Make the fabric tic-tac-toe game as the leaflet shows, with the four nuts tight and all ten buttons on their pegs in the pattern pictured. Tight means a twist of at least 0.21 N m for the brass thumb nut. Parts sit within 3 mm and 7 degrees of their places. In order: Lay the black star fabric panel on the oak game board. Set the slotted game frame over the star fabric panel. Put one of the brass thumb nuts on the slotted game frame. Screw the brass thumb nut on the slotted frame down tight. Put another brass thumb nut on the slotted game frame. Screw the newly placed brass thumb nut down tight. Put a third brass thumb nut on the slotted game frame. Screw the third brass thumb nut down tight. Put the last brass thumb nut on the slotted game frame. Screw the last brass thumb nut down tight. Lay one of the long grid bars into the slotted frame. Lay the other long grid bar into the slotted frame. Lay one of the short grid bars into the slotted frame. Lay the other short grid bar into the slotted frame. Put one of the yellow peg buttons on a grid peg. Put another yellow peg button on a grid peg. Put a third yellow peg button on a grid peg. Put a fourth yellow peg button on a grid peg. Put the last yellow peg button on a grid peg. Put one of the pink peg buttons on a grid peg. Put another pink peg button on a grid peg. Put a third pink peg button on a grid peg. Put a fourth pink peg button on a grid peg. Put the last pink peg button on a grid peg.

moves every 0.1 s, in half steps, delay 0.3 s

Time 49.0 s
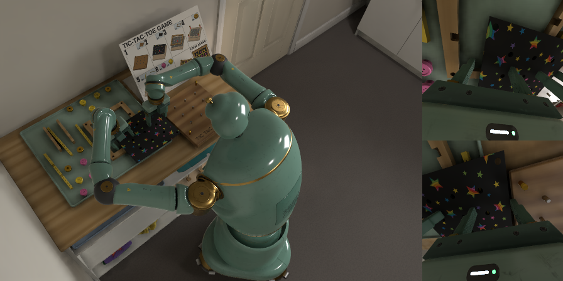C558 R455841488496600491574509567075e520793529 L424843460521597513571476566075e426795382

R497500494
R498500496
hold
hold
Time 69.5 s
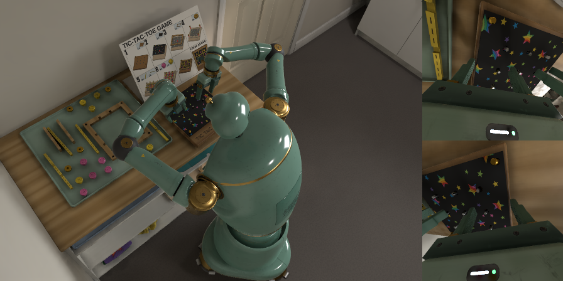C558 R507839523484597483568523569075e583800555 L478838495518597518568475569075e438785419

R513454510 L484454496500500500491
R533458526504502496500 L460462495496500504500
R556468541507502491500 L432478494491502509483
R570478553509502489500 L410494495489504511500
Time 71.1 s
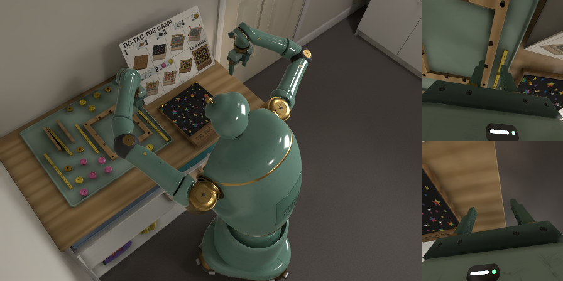C558 R546824552500600500574500568075e613797546 L433833492501600500575500566034e439784420

R547498528 L500516500
R543496527 L498518498
R539496527500500500500 L498516498
R530496522 L498514500
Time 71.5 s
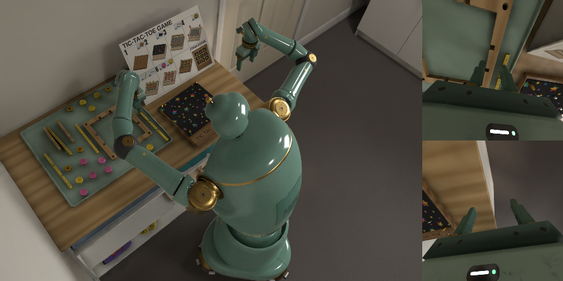C558 R555823558500600500574500568075e619800543 L432837492500600500575500566034e438786420

R522498515 L498514500
R519498510 L498514500
R517498508 L500514500
R517498508 L500512500
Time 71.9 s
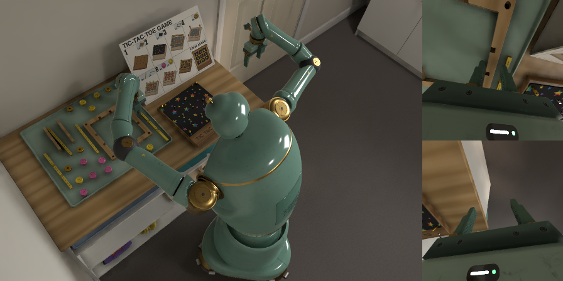C558 R563822564499600500574501568075e623802541 L431840492500600500575500566034e438788420

R517500510 L500512498
R515500508 L502512498
R513500508 L504514498
R510500503 L502508498
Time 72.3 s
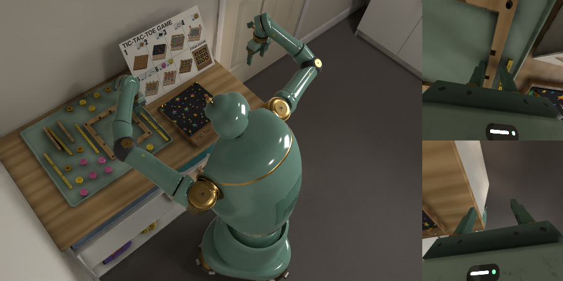C558 R567822566500600500574500568075e624803540 L431844492500600500575500566034e437790420

R504500500 L500502498
hold
hold
hold
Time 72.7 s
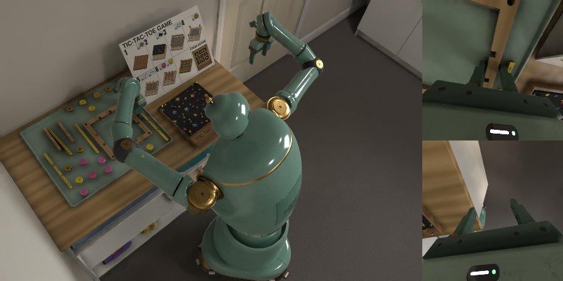C558 R569823568500600500574500568075e626803538 L431846492500600500575500566034e437792420

L500498500500500500466
hold
hold
L502498498
hold
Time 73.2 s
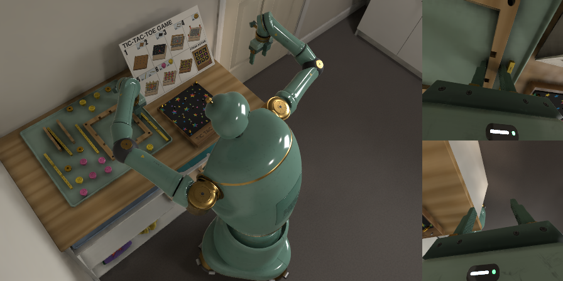C558 R569823568500600500574500568075e626803538 L431846492500600500575500566021e437792420

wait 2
L502494500
L502486500
L502480498
L500478498
L498470498
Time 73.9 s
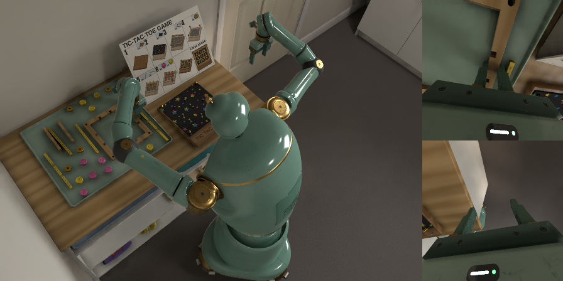C558 R569823568500600500574500568075e626803538 L431846492500600500575500566021e437791420

L498460498
L500454498
L502454498
L502462500
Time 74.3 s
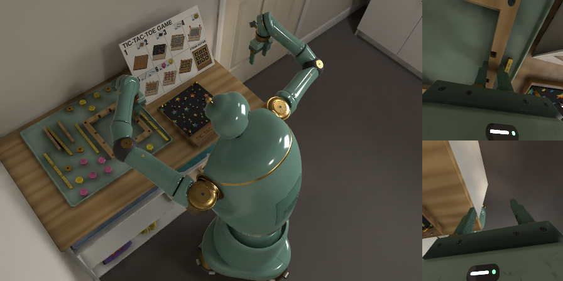C558 R569823568500600500574500568075e626803538 L431842492501600500575499566021e437789420

L500474500
L500486500
hold
hold
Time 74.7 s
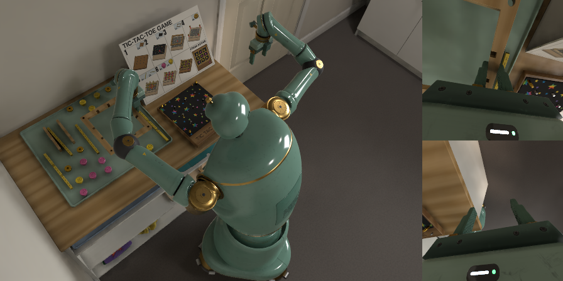C558 R569823568500600500574500568075e626803538 L431833492501600500575499566021e439784420

L500498498
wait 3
L505498495500502502500
L507498491500504502500
L512496487498506502500
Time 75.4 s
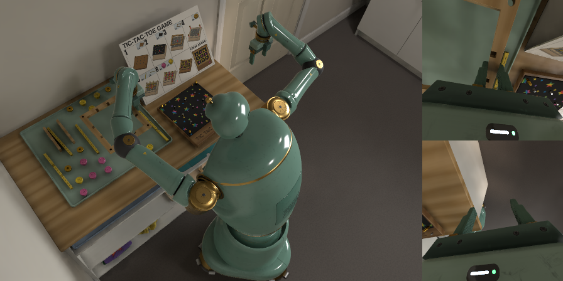C558 R569823568500600500574500568075e626803538 L431831492501600500575499566021e439784420

L518496484498510500500
L524498481500514500500
L529498475500516500500
L534496470498518500500
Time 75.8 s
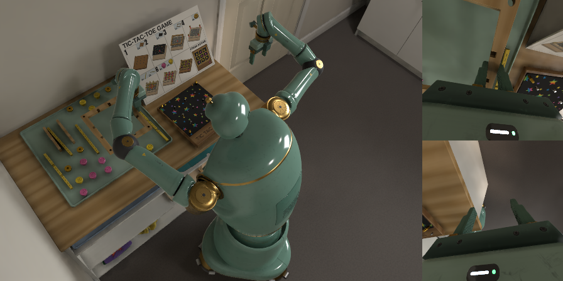C558 R569823568500600500574500568075e626803538 L433831490500600500577500564021e438783419

L536494466498520500500
L541494460498524500500
L546496455500526500500
L550498451500528500500
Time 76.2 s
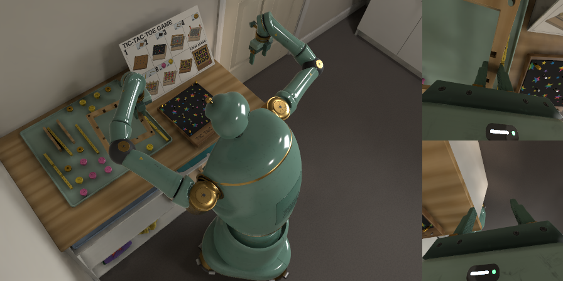C558 R569823568500600500574500568075e626803538 L439831485500600500584500554021e436783414

L552498452498528500500
L553496458498528500500
L552496466498528500500
L551496474498528500500
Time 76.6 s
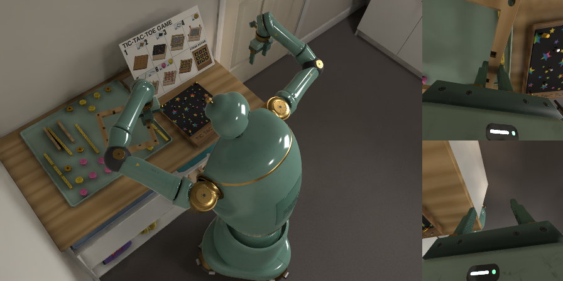C558 R569823568500600500574500568075e626803538 L449831476500600501593500536021e433782406

L552496484498530502500
L551496492500530502500
L547498497500528500500
L540500499500528500500
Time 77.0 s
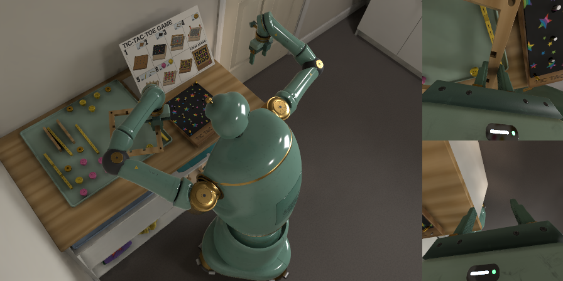C558 R569823568500600500574500568075e626803539 L460831470500600500599500517021e432781403

L538498502500528500500
L538496504500528500500
L539496507500526500500
L539498507500526500500
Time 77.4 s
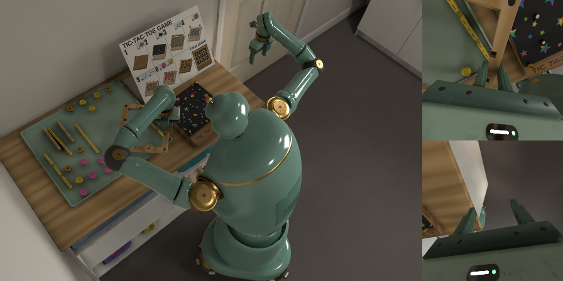C558 R569823568500600500574500568075e626803538 L469831469500600500600500495021e433781406

L541500509500528500500
L541500511500528502500
L541498513500528502500e514512534
L541498515500528500500e514514534
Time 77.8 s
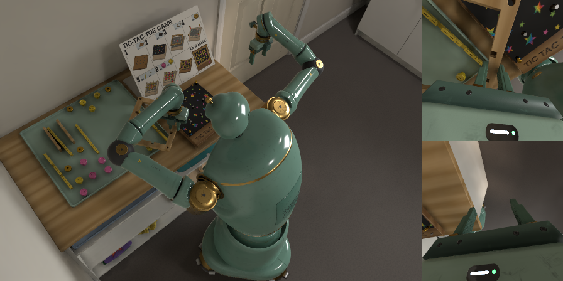C558 R569823568500600500574500568075e626803538 L477830471500600500597500475021e435781412

L541500515500528500500
L539500513502526500500
L539498513502524500500
L542498517502520500500
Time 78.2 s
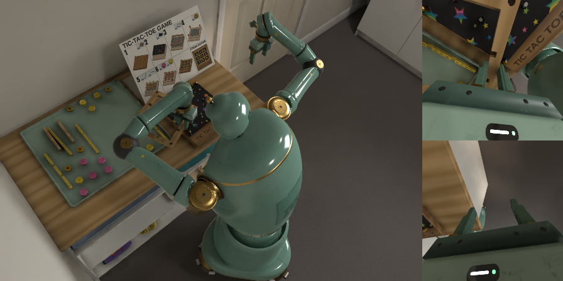C558 R569823568500600500574500568075e626802538 L486831474500600499589499455021e438783419

L546498523500518502500
L551498532500516502500
L554500537502514500500
L552500538502512500500
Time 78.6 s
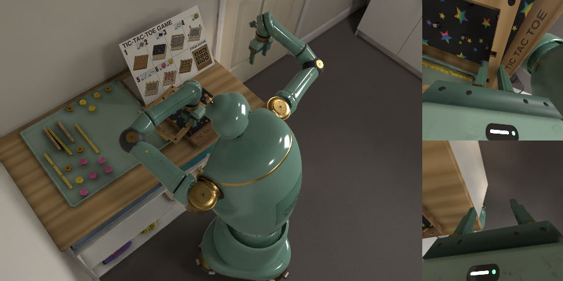C558 R569823568500600500574500568075e626803538 L494831478500600499581500441021e443784426

L546500536502512500500e538512541
L537500530502510500500
L527500523502506500500
L520500516502504500500
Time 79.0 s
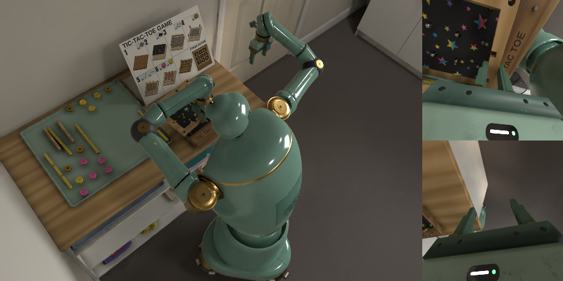C558 R569823568500600500574500568075e626803538 L505831486500600499574499432021e452784436

L513504508
L506508503
L500508498502500500500
L500504498
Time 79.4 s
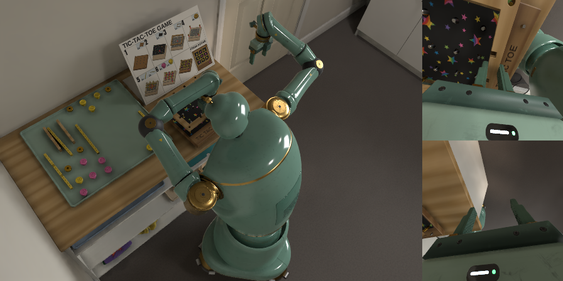C558 R569823568500600500574500568075e626803539 L511832490500600499570499429021e458786442

hold
hold
hold
hold
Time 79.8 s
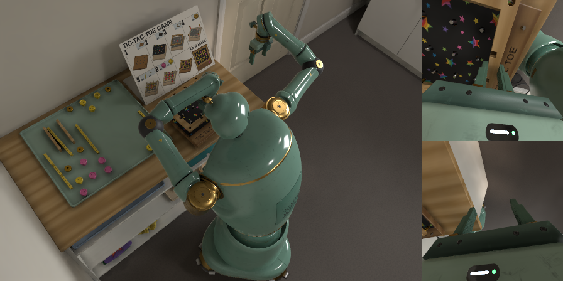C558 R569823568500600500574500568075e626803539 L511833491500600500570500429021e458787442

L500498496502502502500
L501500494
hold
hold
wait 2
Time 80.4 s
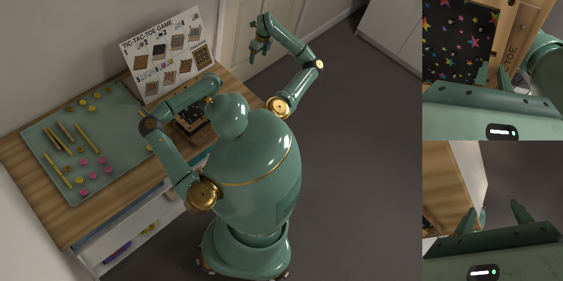C558 R569823568500600500574500568075e626803539 L511834490500600500570500428021e458787442

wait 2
L500500500
L500504498
L500506498
L500506498
L500504498
L500504500
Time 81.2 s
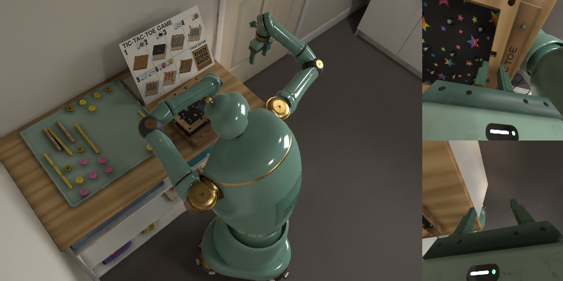C558 R569823568500600500574500568075e626803539 L511834490500600500570500428021e457788442

L500504500
L502506500
L502506500
L502504500
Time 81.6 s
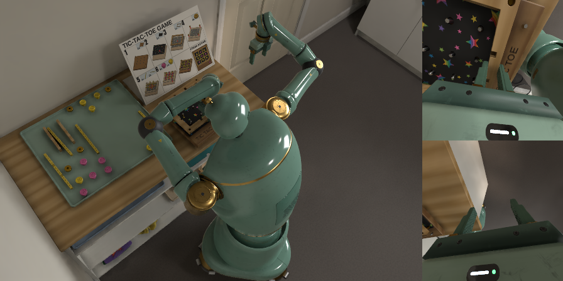C558 R569823568500600500574500568075e626803539 L511836490500600500570500428021e457789442

L500504498
L500504498
L500504500
L500504500
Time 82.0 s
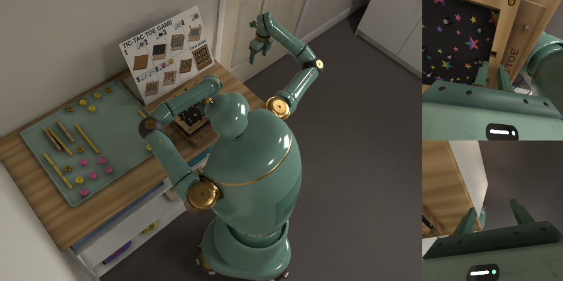C558 R569823568500600500574500568075e626803539 L511837490500600500570500428021e457790443

L500506500
L500506500
L500506500
L500506500
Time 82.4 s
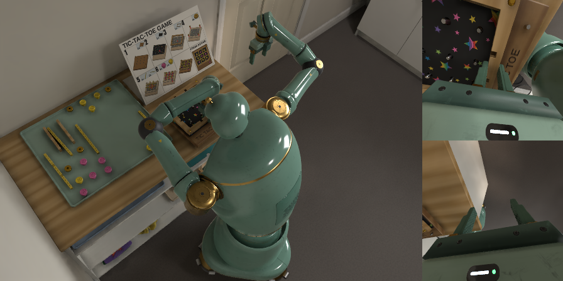C558 R569823568500600500574500568075e626803539 L511839490500600500570500428021e457791443

L500504500
L500498498
hold
L500498500
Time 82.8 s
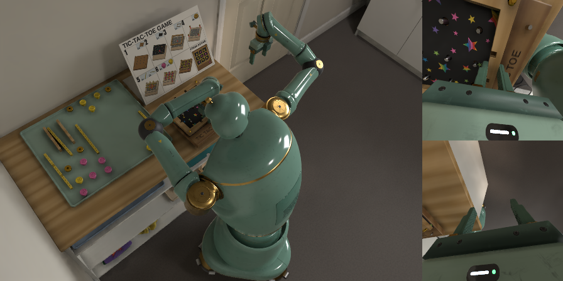C558 R569823568500600500574500568075e626803539 L511840490500600500570500428021e457792443

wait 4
L500500498
L498502496500500500514
L498502496500500500512
hold
hold
hold
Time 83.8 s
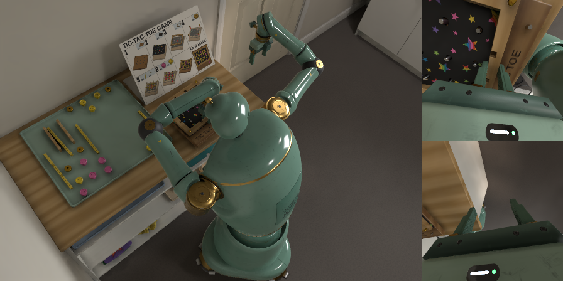C558 R569823568500600500574500568075e626803539 L511840490500600500570500428035e457792443

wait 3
R502494498 L502494498e504482496
R502480498e507474495 L502482496500500502500e509448489
R504462496502500502500e509452491 L502462496e514420482
R504450496e509440491 L502450496e519414478
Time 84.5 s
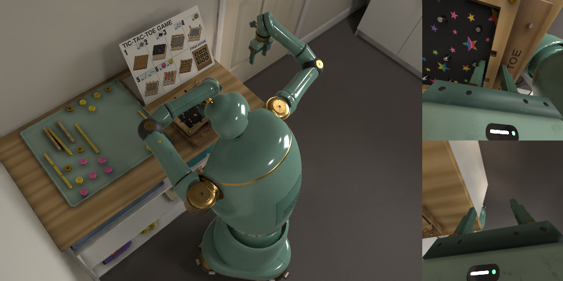C558 R569823568500600500574500568075e626803539 L511841490500600500570500428033e456792442

R502440496e504438496 L502442498e521414476
R500440498e498446500 L502440498e521422478
R500446500e496454504 L500446500e518434480
R498454500e494462503 L498454500e516444484
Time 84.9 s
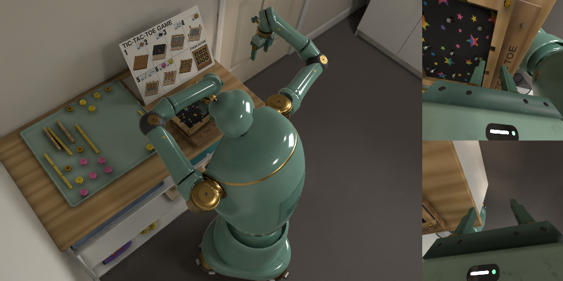C558 R570814567499600501574500568075e627794537 L511832489499600500570501428033e460778439

R498458500e494468503 L498458500e514450486
R498466502e494472503 L500466500e512458487
R498480502500500498500e496474500 L500480500e509470491
L498496500e504488496
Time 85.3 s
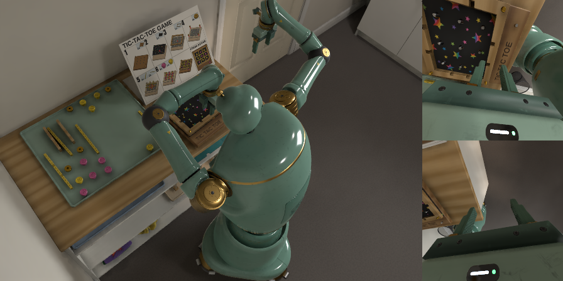C558 R570803567499600501574500568075e627784537 L511821489499600500570501428033e464763435

R500500500 Le500498498
L500500500500500498500
hold
hold
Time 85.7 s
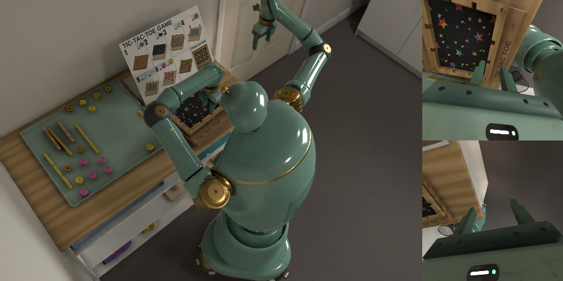C558 R569800568500600501574500568075e626779538 L511818489499600500570501428033e466757434

B500500497
R500498498 B500500488
B500500476
B500500464
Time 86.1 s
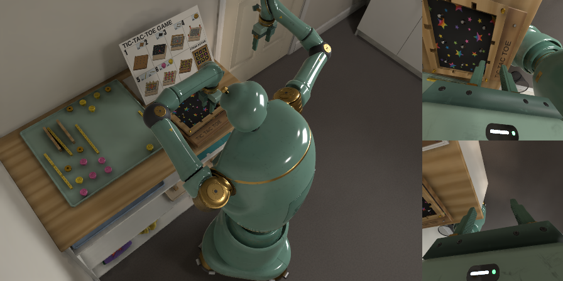C558 R569800568500600501574500568075e626779537 L511818490500600500570500428033e466757433

B500500452
B500500441
B500500433
B500500427
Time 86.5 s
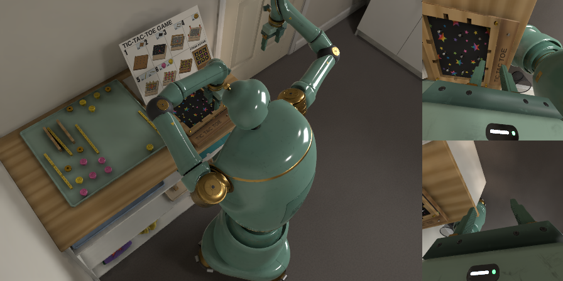C558 R583800567500600501579500561075e635779534 L518818494500600500564500423033e468757440

B500500423
B500500421
B500500421
B500500424
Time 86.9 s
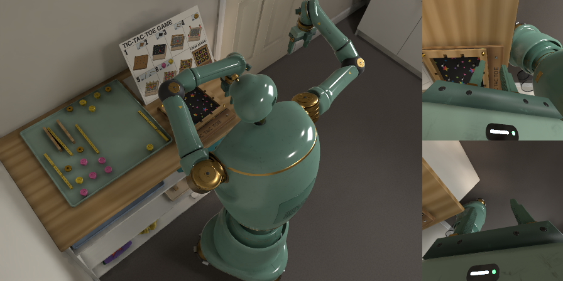C558 R615800562500600501590500544075e658779519 L537818503500600500547500412033e476757459

B500500430
B500500437
B500500446
B500500456
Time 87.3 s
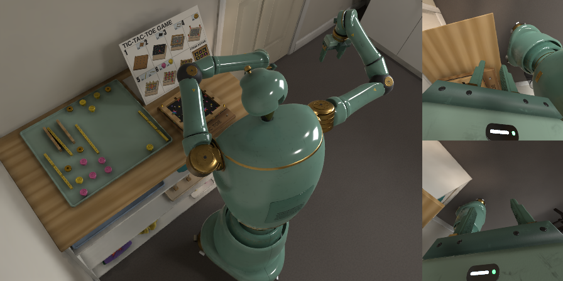C558 R649800548500600501597500523075e682779497 L560818509500600500526500403033e491757480

B500500468
B500500482
B500502494
B498511499
